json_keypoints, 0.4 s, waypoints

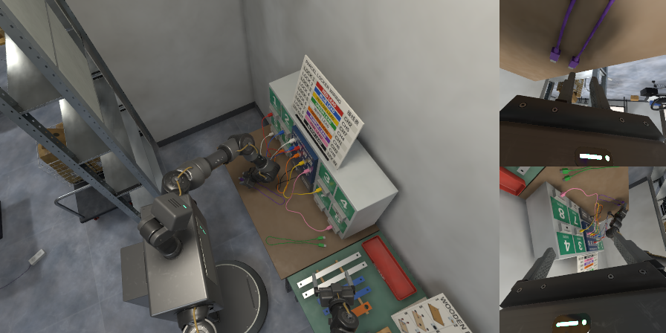R 540 -171 399, 18 80 -57, -98 22 0, 110. L 332 502 56, -50 38 -78, -60 -80 -1, 28. Base. Camera 308 -339 1643, 5 50 -86, 96 -26 -10
{"right": {"points": [518.8, -267.1, 468.2, 603.9, -185.6, 399.4, 477.1, -156.8, 399.6]}, "left": {"points": [391.2, 455.9, 149.2, 317.4, 482.6, 55.3, 345.9, 521.0, 56.0]}, "base": [0.0, 0.0, 0.000]}

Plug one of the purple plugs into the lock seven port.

{"right": {"points": [518.7, -267.2, 468.2, 603.8, -185.6, 399.4, 477.0, -156.9, 399.5]}, "left": {"points": [383.1, 461.3, 129.6, 314.5, 508.9, 40.1, 352.1, 538.5, 39.9]}, "base": [-0.1, 0.0, 0.000]}
